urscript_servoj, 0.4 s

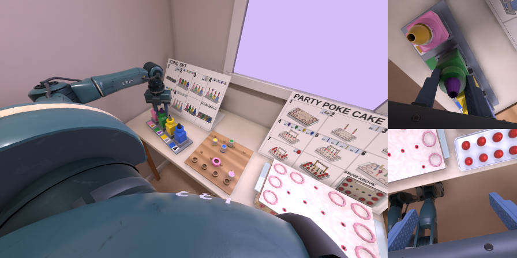R joints 96 87 -70 127 -73 111 -137, 300 -361 293, 0 0 -100, 0 -100 0, 110. L joints 35 79 -37 94 -99 89 -132, 400 496 115, -1 0 -100, 60 -80 -1, 37. Torso joints 405. Base. Head 38 46. Camera 92 50 533, 55 43 -72, 62 -79 0
servoj([1.6806, 1.5196, -1.2210, 2.2175, -1.2762, 1.9291, -2.3888]) # right
rq_move(0) # right
servoj([0.6062, 1.3821, -0.6446, 1.6448, -1.7311, 1.5592, -2.3108]) # left
rq_move(169) # left
set_torso([0.405])
set_base([0.000, 0.000, 0.0000])
set_head([0.6638, 0.8043])

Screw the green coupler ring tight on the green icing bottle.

servoj([0.6143, 1.3848, -0.6567, 1.6486, -1.7296, 1.5512, -2.9075]) # left
rq_move(180) # left
set_head([0.6616, 0.8040])
